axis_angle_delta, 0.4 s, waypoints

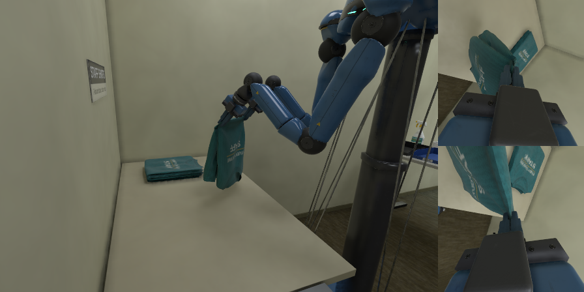R 458 -230 399, 57 -22 -79, 74 -28 61, 6. L 541 -14 401, 57 -22 -79, 74 -28 61, 7. Base. Camera 362 973 571, 18 -95 -27, -98 -20 3

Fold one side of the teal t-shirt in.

right position: 0.7 0.7 0.3; rotation: -0.02 0.13 0.99 8.6; gripper: 0.4
left position: -2.6 1.6 0.3; rotation: 0.02 0.14 0.99 8.9; gripper: 0.4
base: 0.0 0.0 0.0
